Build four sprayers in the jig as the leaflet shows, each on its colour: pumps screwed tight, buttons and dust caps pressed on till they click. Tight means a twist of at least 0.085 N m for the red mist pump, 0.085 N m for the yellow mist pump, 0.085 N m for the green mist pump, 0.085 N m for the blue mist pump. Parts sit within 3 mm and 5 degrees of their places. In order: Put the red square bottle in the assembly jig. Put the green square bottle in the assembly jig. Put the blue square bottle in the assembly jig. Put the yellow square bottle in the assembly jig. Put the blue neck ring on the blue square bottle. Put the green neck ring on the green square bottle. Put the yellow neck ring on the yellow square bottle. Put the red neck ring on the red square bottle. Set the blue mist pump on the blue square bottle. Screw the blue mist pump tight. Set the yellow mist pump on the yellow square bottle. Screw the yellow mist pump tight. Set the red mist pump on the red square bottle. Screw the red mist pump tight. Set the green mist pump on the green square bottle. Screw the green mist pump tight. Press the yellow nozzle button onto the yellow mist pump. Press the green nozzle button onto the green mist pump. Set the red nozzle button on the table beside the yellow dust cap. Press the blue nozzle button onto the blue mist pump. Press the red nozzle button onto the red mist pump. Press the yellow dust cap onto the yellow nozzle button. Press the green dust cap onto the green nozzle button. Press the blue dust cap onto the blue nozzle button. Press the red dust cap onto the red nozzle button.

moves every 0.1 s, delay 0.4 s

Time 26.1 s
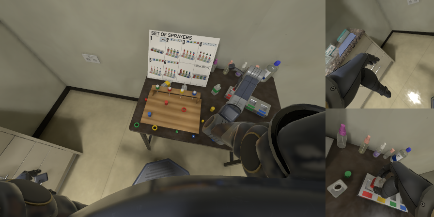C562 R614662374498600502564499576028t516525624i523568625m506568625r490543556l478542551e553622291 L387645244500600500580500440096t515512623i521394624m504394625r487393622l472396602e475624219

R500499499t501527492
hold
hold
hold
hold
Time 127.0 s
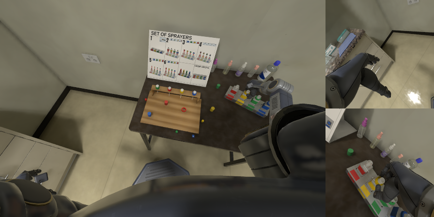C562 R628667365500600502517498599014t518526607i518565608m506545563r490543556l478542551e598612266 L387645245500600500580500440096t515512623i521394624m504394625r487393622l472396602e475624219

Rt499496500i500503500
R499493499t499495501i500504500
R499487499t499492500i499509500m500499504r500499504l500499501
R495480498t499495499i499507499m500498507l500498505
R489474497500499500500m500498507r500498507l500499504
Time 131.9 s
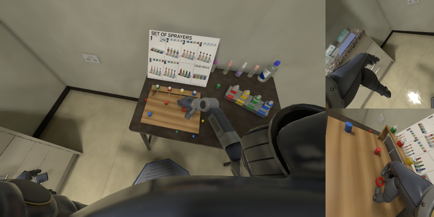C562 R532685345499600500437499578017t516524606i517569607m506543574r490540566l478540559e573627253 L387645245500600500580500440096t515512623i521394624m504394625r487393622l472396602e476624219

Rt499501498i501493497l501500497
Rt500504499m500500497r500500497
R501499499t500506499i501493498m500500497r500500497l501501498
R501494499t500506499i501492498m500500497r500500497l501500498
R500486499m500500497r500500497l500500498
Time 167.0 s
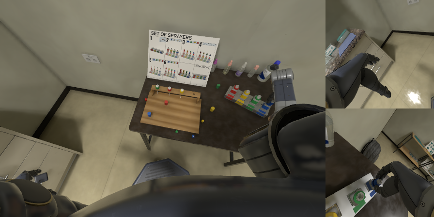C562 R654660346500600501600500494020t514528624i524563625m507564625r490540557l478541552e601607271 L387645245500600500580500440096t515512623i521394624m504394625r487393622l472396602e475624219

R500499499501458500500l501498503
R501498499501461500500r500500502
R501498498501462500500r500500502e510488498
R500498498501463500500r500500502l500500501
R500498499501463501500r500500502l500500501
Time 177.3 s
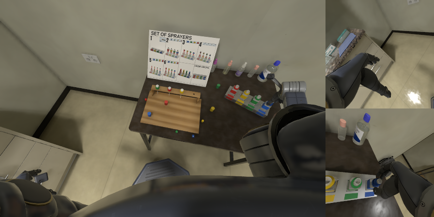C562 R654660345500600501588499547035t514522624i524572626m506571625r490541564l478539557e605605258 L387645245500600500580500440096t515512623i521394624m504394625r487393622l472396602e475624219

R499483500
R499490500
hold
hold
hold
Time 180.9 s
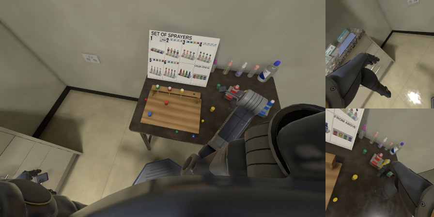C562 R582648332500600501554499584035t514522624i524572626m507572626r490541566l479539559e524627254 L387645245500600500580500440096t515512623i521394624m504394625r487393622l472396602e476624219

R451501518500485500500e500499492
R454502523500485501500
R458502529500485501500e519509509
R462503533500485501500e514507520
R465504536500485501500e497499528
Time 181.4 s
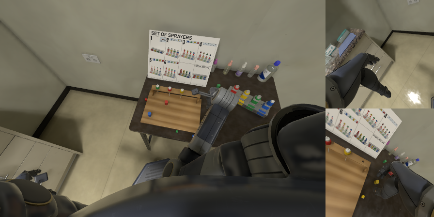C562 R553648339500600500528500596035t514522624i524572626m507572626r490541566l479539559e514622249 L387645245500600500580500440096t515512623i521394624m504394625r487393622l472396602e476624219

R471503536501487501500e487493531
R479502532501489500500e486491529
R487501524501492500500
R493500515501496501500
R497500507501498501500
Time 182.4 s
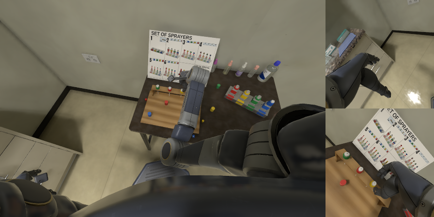C562 R528650364499600500492500600035t514522624i524572626m507572626r490541566l479539559e512621268 L387645245500600500580500440096t515512623i521394624m504394625r487393622l472396602e476624219

hold
R502500499
hold
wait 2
Re508505499
Re519510498
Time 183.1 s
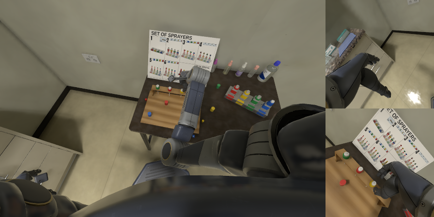C562 R528650364499600500492500600035t514522624i524572626m507572626r490541566l479539559e512621268 L387645245500600500580500440096t515512623i521394624m504394625r487393622l472396602e476624219

Re525512498
Re525511498
Re523509499
Re522507500
Re520506500
Re518505500
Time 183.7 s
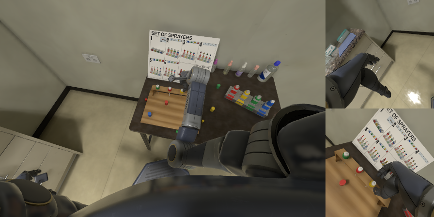C562 R529650364499600500492500600035t514522624i524572626m507572626r490541566l479539559e522625267 L387645245500600500580500440096t515512623i521394624m504394625r487393622l472396602e476624219

Re517504501
Re513503501
hold
hold
hold
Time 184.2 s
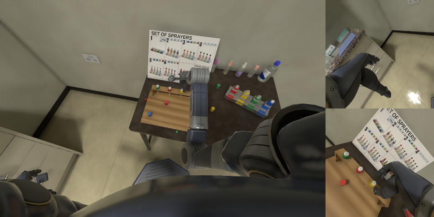C562 R528651364499600500492500600035t514522624i524572626m507572626r490541566l479539559e533629267 L387645245500600500580500440096t515512623i521394624m504394625r487393622l472396602e476624219

R500506499
R500513499
R501517499
R501519499
R501516499
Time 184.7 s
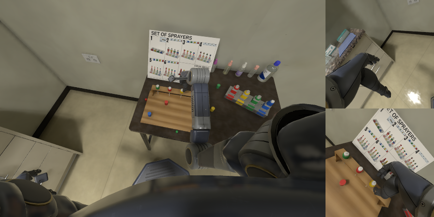C562 R528651364499600500492500600035t514522624i524572626m507572626r490541566l479539559e535629267 L387645245500600500580500440096t515512623i521394624m504394625r487393622l472396602e476624219

R500510499t501504500i500494500m500495500
Rt501512500i500487500m500488500
Rt500510500i500490500m500491500
R500499499500499500500t500507499i500496499m499496499r500500499
R500500499t501513496i499494497m499494497r500500497l500500498
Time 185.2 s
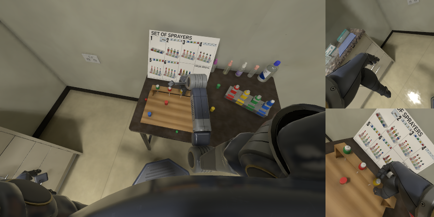C562 R529660364499600500492500600035t514522624i524572626m507571626r490541566l479539559e537630264 L387645245500600500580500440096t515512623i521394624m504394625r487393622l472396602e476624219

R500500500t502520493i498490496m499490495
Rt502520493r500500497l501500497
Ri498489497m500490496r500500497l501500497
hold
R500498499r500500497l500500498
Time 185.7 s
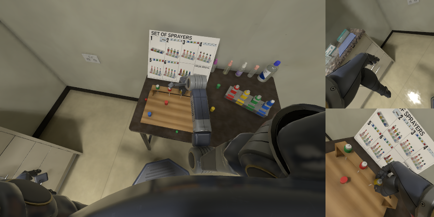C562 R528661364499600500491500600016t515532624i524562625m506563625r490541565l479539558e537630264 L387645245500600500580500440096t515512623i521394624m504394625r487393622l472396602e476624219

R500493499r499500497l500500498
R500485499
R501473499r500501497l500501498
R501464500
R501461500
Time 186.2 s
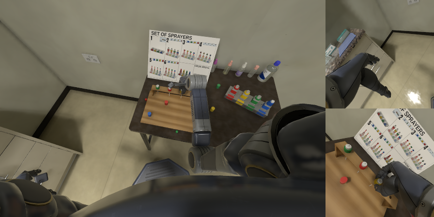C562 R528660364499600500491500600015t515532624i523562626m506562625r491541560l479539555e537630264 L387645245500600500580500440096t515512623i521394624m504394625r487393622l472396602e476624219

R504463500r499501498l500501499
R517469500500498500500
R532476500500496500500
R544485499501494500500
R551492498501493500500
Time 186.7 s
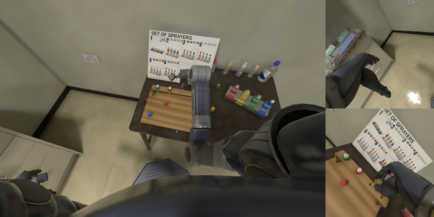C562 R529643365499600500491500600015t515532624i523562626m506562625r490541557l479540552e532628271 L387645245500600500580500440096t515512623i521394624m504394625r487393622l472396602e476624219

R554495497500493501500
R554496497500494501500
R555497498501494500500
R557497499501493500500e516487530
R555497499501493500500
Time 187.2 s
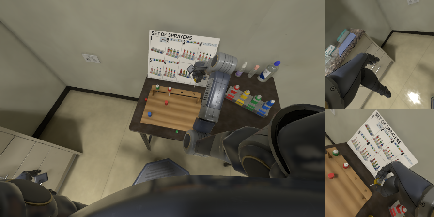C562 R550634365499600501482499598015t515532624i523562626m506562625r490542556l478541552e534625281 L387645245500600500580500440096t515512623i521394624m504394625r487393622l472396602e476624219

R552496499501493500500
R553496498500493499500
R555496498500493499500
R556496498501493500500
R555497498501494500500
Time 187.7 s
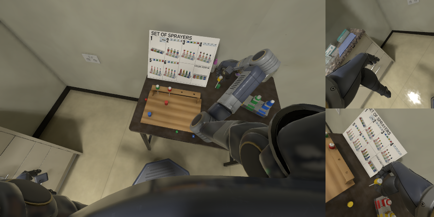C562 R580633364497600502469497595015t515532624i523562626m506562625r490542556l478541552e545618297 L387645245500600500580500440096t515512623i521394624m504394625r487393622l472396602e476624219

R553499497501494499500
R550503497501494499500
R542510498501495500500
R530515499501497500500
R515515499501498499500
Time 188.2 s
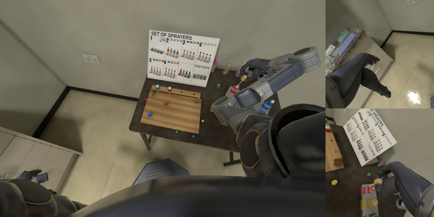C562 R611631364497600502457497590015t515532624i523562626m506562625r490542556l478541552e567607307 L387645244500600500580500440096t515512623i521394624m504394625r487393622l472396602e475624219

R504512499
R499506499
hold
hold
hold
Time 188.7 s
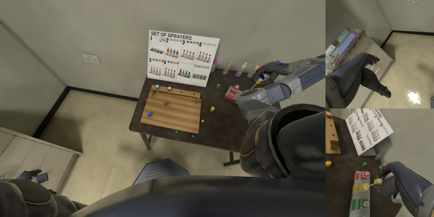C562 R628638364497600503450496587015t515532624i523562626m506562625r490542556l478541552e580601306 L387645245500600500580500440096t515512623i521394624m504394625r487393622l472396602e475624219

hold
hold
R498498499
hold
hold
hold
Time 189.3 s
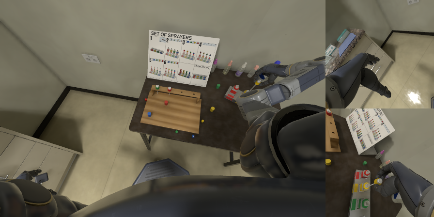C562 R628639364497600503450496587015t515532624i523562626m506562625r490542556l478541552e579602306 L387645245500600500580500440096t515512623i521394624m504394625r487393622l472396602e475624219

R498503499t500519493r500501499l500501499
R498508500
R498512500
R499514499e498502500
R499519499
R499523500500500500500
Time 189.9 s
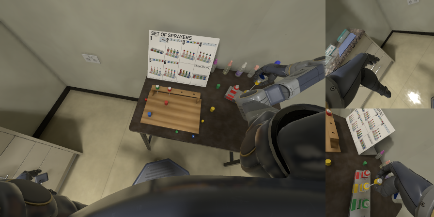C562 R627640364497600503450496587015t515532624i523562626m506562625r490542556l478542551e579602306 L387645245500600500580500440096t515512623i521394624m504394625r487393622l472396602e475624219

R499523499t503519494
R499520499
R499513499
R500507499
hold
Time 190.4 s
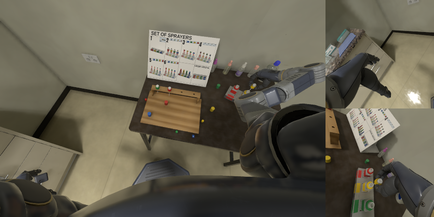C562 R627651364497600503450496587015t513532624i523561625m506563625r490543555l478542551e579604304 L387645244500600500580500440096t515512623i521394624m504394625r487393622l472396602e475624219

hold
hold
hold
R499500499
R499501499
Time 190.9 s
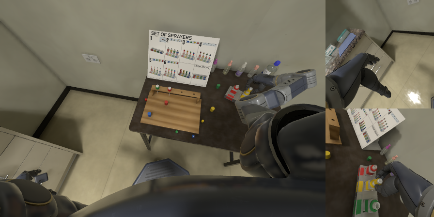C562 R627657364497600503450496587015t514532624i523561625m506562625r490543555l478542551e579604303 L387645245500600500580500440096t515512623i521394624m504394625r487393622l472396602e475624219

R499503499
R499504499
R499504498
R499503498t504519493
R499504499
R499503499
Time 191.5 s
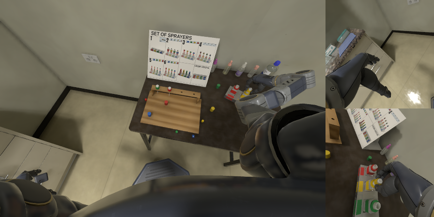C562 R627658364497600503450496587015t514532624i523561625m506562625r490543555l478542551e579605303 L387645245500600500580500440096t515512623i521394624m504394625r487393622l472396602e475624219

R499501499
hold
hold
R498502499500520500500
R498503499500541500500
R497502498500549500500e448529490
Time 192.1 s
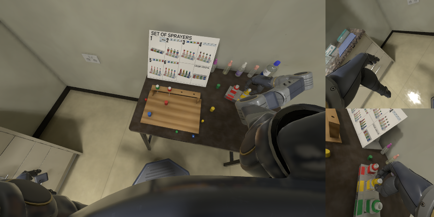C562 R627660364497600503450496587015t515532624i523562625m506562625r490543555l478542551e580605303 L387645245500600500580500440096t515512623i521394624m504394625r487393622l472396602e475624219

R497503498500550500500
R498503498499550500500
R499503499499549500500e462509493
R499503499500547500500e465499503
R499502499500545500500
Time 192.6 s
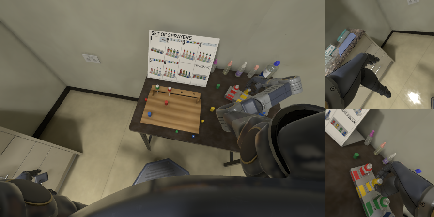C562 R627660365500600505516495599015t515532624i523561625m506562625r490543555l478542551e559616299 L387645245500600500580500440096t515512623i521394624m504394625r487393622l472396602e476624219

R498503500500544500500
R498503500499543500500
R499503500499543500500
R499504500499544500500
R499504500499545500500
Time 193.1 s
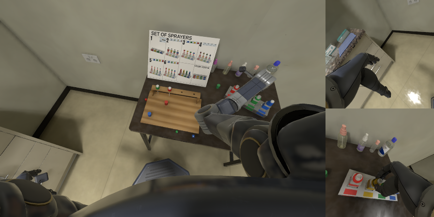C562 R627660365503600504586496550015t515532624i523561625m506562625r490543555l478542551e543616301 L387645245500600500580500440096t515512623i521394624m504394625r487393622l472396602e476624219

R499503500499542500500
R499503500499538500500
R500503499500533500500
R500502499500520500500
hold
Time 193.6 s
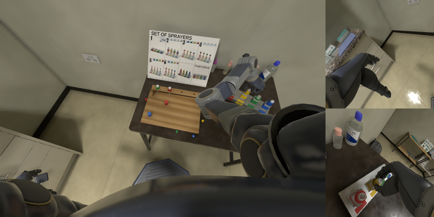C562 R627660365504600500596496472015t515532624i524562626m506562625r490543555l478542551e548604313 L387646245500600500580500440096t515512623i521394624m504394625r487393622l472396602e476624219

R499503499500502501500
hold
hold
R500500499500500500500
hold
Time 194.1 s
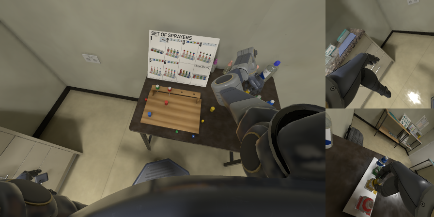C562 R627660365505600499582495443015t515532624i523562625m506562625r490543555l478542551e558596318 L387645245500600500580500440096t515512623i521394624m504394625r487393622l472396602e476624219

hold
R500500499
R500499499
hold
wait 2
Rt502518494m499491497
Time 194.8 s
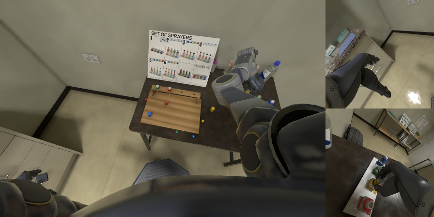C562 R627660365505600498582495443015t515532624i523562626m506562625r490543555l478542551e558596318 L387645244500600500580500440096t515512623i521394624m504394625r487393622l472396602e476624219

R499501499t501509498i499495499m500496499
R498503499500499501500t500499500i500501500m501500500
Rt500498500i500502500m500502500
R498503499500497500500t500497500i500503500m500503500
R498503499500484501500t500497500i500503500m500504500
R499500498500471501500t500494500i500507500m500506500r500498502l500499502
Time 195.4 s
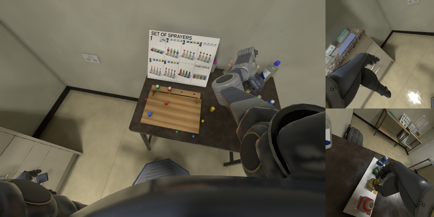C562 R627660365504600498582496443016t515531624i524562626m506563625r490543555l478542551e558596318 L387645244500600500580500440096t515512623i521394624m504394625r487393622l472396602e476624219

R499498497501464500500r500499504l500499503
R499497497501460500500i500504500r500498507l501498506
R500498497500457501500r500499506l501499503
R501499498500456500500r500500503
R501499499500457500500r500500502l501499503
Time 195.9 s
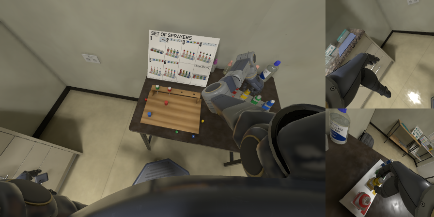C562 R627661365503600500597497478029t515525624i524569626m506569625r490541557l478541552e546606311 L387645244500600500580500440096t515512623i521394624m504394625r487393622l472396602e476624218

R501499498500457500500r500500502
R501499498500457501500e515507492
R500500498499455501500r500500502l500500502
R501500499500453501500r500500502
R501500499500451501500
